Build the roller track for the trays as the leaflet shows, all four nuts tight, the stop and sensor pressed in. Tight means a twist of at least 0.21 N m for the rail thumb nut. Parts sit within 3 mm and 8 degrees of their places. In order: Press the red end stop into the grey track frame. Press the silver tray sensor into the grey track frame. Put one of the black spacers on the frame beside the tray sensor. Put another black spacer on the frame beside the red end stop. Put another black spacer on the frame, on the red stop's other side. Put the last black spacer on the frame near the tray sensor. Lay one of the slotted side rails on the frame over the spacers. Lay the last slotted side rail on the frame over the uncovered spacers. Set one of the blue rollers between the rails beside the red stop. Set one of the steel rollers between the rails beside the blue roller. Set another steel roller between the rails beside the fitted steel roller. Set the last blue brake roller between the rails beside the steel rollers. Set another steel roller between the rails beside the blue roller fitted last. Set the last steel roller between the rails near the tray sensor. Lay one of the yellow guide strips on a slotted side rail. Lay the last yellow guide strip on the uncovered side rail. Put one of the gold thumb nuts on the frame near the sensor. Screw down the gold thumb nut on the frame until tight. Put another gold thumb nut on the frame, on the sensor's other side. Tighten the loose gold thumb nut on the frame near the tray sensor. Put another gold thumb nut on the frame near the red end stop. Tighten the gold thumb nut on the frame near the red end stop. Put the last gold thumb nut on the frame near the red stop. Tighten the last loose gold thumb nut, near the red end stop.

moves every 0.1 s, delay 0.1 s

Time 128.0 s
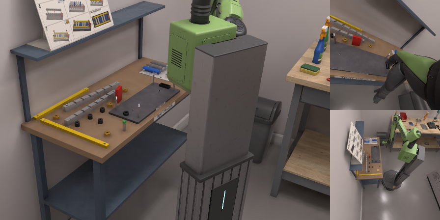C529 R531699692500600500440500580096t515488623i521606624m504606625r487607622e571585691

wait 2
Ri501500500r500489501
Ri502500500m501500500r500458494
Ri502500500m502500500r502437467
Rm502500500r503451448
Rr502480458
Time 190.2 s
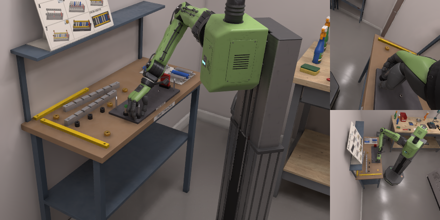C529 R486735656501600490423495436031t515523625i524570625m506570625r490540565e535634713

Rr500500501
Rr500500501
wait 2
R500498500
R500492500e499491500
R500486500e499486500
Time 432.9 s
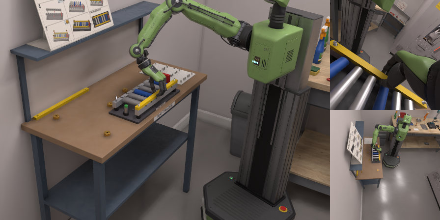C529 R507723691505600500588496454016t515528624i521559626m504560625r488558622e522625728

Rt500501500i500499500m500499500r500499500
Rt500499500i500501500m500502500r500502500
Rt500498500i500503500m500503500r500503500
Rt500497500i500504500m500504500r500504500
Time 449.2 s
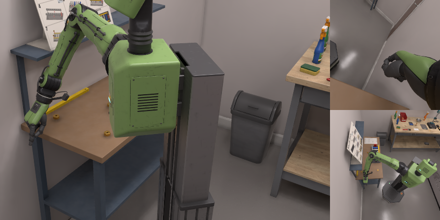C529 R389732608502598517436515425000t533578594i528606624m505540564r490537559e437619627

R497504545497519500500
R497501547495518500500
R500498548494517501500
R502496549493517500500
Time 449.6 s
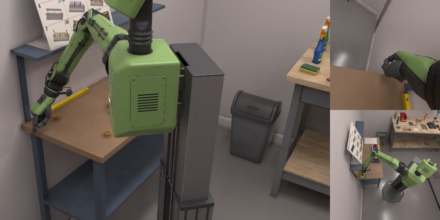C529 R390733627505599509418509444000t533578594i528606624m505540564r490537559e447624631

R506494549492518500500
R509492548492518499500
R512492546493517498500
R513492543493517498500
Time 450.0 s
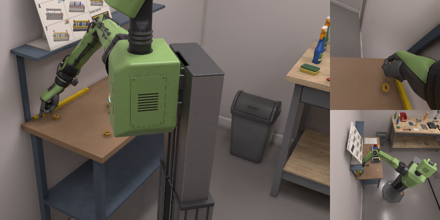C529 R394730647507600495406505467000t533578594i528606624m505540564r490537559e455629633

R514494539494518497500
R515495535496519496500
R513496532498518496500
R512497530500518496500
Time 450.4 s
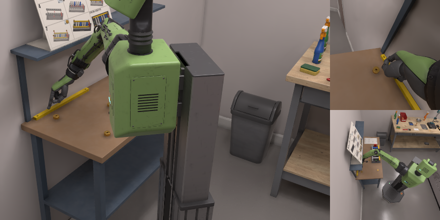C529 R401728662509599486401508493000t533578594i528606624m505540564r490537559e459632634

R510499527502519495500
R508500525503519495500
R506501524503518497500
R505502523504518498500
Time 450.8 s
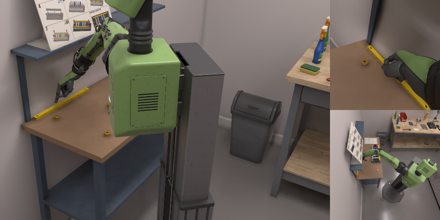C529 R406727673511598485403514520000t533578594i528606624m505540564r490537559e459631634

R503503521505517499500
R502503517506515499500
R502504511505511500500
R501504507504507502500
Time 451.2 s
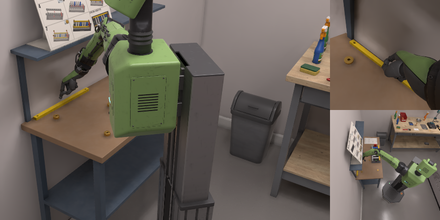C529 R407729681509599490410513542000t533578594i528606624m505540564r490537559e459631634

R500504503503504502500
R500504501503502502500
hold
R501500500
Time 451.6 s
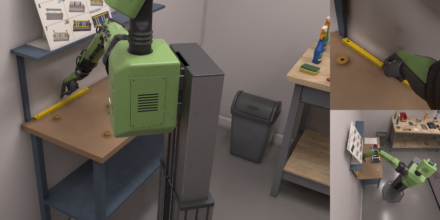C529 R407731682507600493412509546000t533578594i528606624m505540564r490537559e460632634

hold
hold
hold
R496502500502501502500
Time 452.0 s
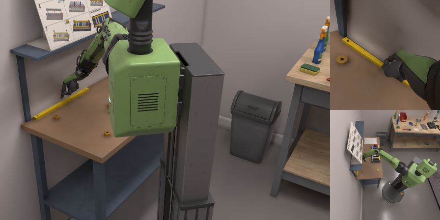C529 R407730682506600493412509546000t533578594i528606624m505540564r490537559e460632634

R493504501504502504500
R493505502505503505500
R495505502505504505500
hold
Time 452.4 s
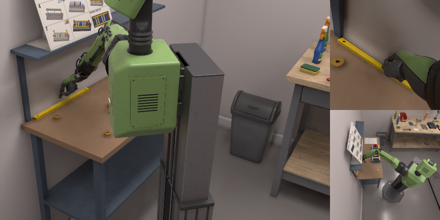C529 R404732683500600500413500550000t533578594i528606624m505540564r490537559e462634635

R499501499501501502500
hold
hold
hold
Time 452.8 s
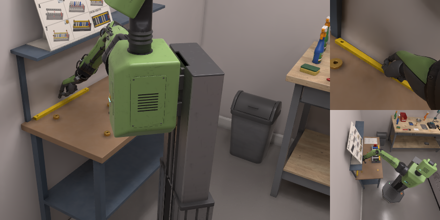C529 R404733683499600501414498551000t533578594i528606624m505540564r490537559e463635635

R500504500e499504500
R500510500e499510500
R500514500e499514500
R500512500e499512500
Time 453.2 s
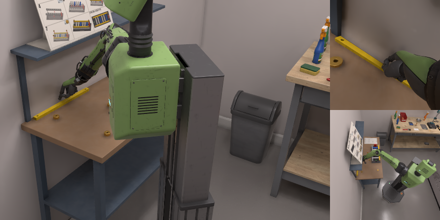C529 R404737683499600501414498551000t533578594i528606624m505540564r490537559e463639635

hold
R500500500
hold
hold
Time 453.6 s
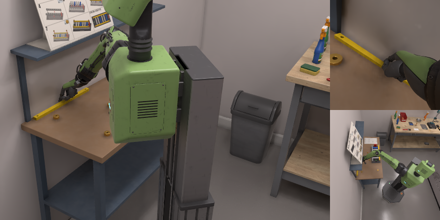C529 R404738683499600501414498551000t533578594i528606624m505540564r490537559e464640635

hold
R501500500499500499500
R503500499499499498500
R504499499498498497500i501503498
R506498499498497497500i501504498
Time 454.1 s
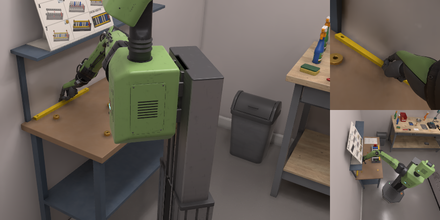C529 R405738683500600499413501550000t533578594i528607624m505540564r490537559e463639635

R508498499497496496500i501504497
R509497498496495496500i501504496
R510497498496494496500i501504496
R510497498496494496500i500503498
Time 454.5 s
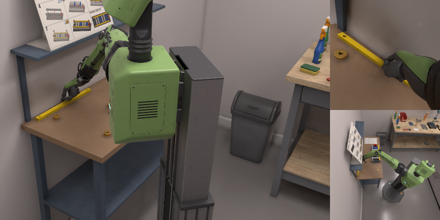C529 R408737682506600494411508544000t533578594i529609622m505540564r490537559e462638635

R510498498497495497500i500501499
R509498498497496497500i500499501
R508498498497497498500
R505498498498498498500i500498501
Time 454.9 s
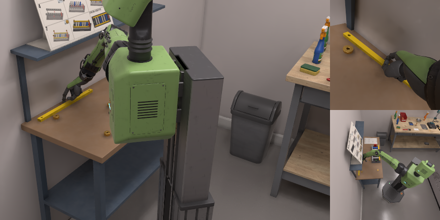C529 R412736681511599490408514537000t533578594i529611621m505540564r490537559e462638635

hold
R501500499500499500500
R499500500
R498499501501501501500
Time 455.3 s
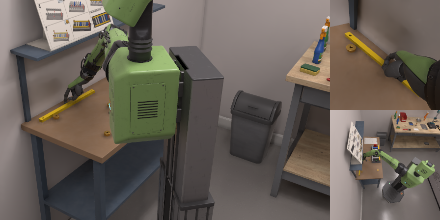C529 R413736681512599489408515535000t533578594i529610621m505540564r490537559e462638635

hold
hold
Ri500501500
hold
R500499499
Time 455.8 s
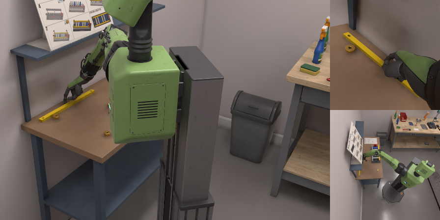C529 R413736681511599489408514536000t533578594i529610621m505540564r490537559e462638635

R500494499e500494500
R500487499e500487500
R501482500e500482500
R501482499e500483500
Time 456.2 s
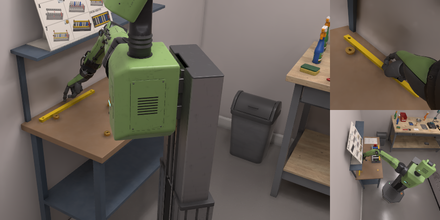C529 R413731681511599490408514536000t533578594i529610621m505540564r490537559e462633635

R501488499e500490500
Re499497500
hold
hold
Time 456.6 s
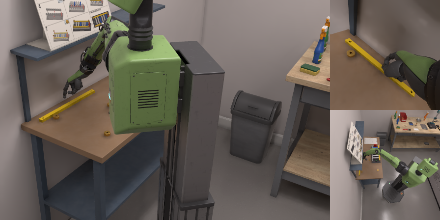C529 R413728681511599489408514536000t533578594i529610621m505540564r490537559e462630635

hold
hold
Rt500498502i499499500
R500500500t499484516i497498501m500498512r500498504
Rt493453531i495497502m500510541r500499527
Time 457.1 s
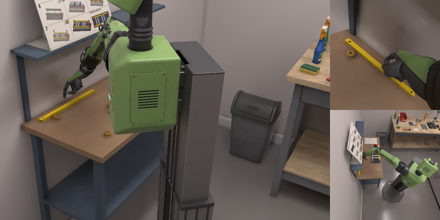C529 R413728681511599490408514536000t533574599i528609622m505539567r490537560e462630635

Rt486427527i494497502m499542556r499521555
Rt486434513i495497502m499565544r498557555
Rt489454499m499554519r498568531
Rt494477495m499528502r499547507
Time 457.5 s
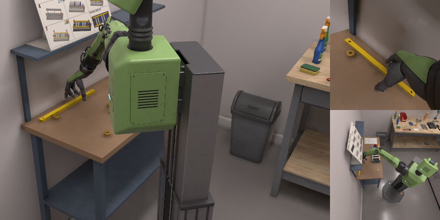C529 R413728681511599490408514536088t518498626i521606624m504597626r488585623e462630635

Rt497490497m500510499r499520498
Rr500507499
R496500500501501501500t500512501i500492501m500491500r500492499
R490501500503504502500t500517501i500489501m500488500r500489500
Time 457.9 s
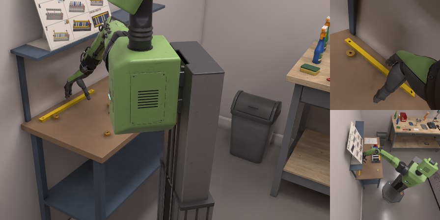C529 R412728681510599490408513537096t515491624i521603625m504604625r488603622e462630635

R484502499504507504500t500515501i500487500m500488500r500489500
R480502499505508506500t500513500i500488500m500488500r500488500
R481501499506508506500t500514500i500488500m500488500r500488500
R485501499505507505500t500513500i500487500m500488500r500489500
